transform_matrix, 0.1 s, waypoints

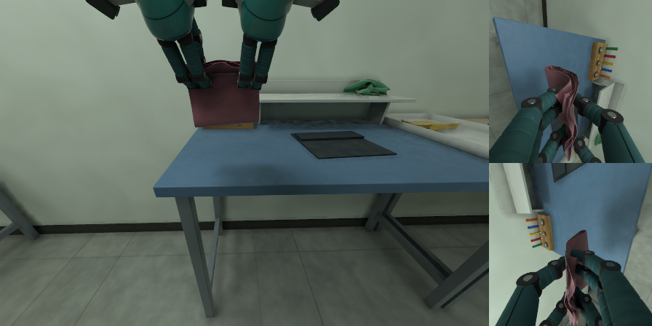R 525 -7 1061, 70 13 -70, -70 -3 -71, 0, tips 0 -10 147, 12 8 148, -12 7 148. L 523 76 1061, 71 -8 -70, 71 2 71, 0, tips 0 9 147, 12 -7 148, -12 -8 148. Base. Head 0 28. Camera 199 0 1063, 88 0 -48, 0 -100 0
right matrix: 0.109 -0.703 0.702 0.525 -0.992 -0.027 0.127 -0.007 -0.070 -0.710 -0.700 1.061; gripper: 0.000; thumb: 0.000 -0.010 0.147; index: 0.012 0.008 0.148; middle: -0.012 0.007 0.148
left matrix: 0.046 0.706 0.707 0.523 0.996 0.019 -0.085 0.076 -0.073 0.708 -0.702 1.061; gripper: 0.000; thumb: 0.000 0.009 0.147; index: 0.012 -0.007 0.148; middle: -0.012 -0.008 0.148
base: 0.000 0.000 0.000
head: 0.000 0.497

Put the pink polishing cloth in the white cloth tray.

right matrix: 0.109 -0.702 0.704 0.525 -0.991 -0.021 0.132 -0.007 -0.078 -0.712 -0.698 1.061; thumb: 0.000 0.006 0.139; index: 0.012 -0.006 0.142; middle: -0.012 -0.008 0.141
left matrix: 0.045 0.702 0.711 0.523 0.996 0.019 -0.083 0.076 -0.072 0.712 -0.698 1.061; thumb: 0.000 -0.009 0.139; index: 0.012 0.007 0.142; middle: -0.012 0.006 0.142
base: 0.005 -0.021 0.001
head: 0.000 0.488
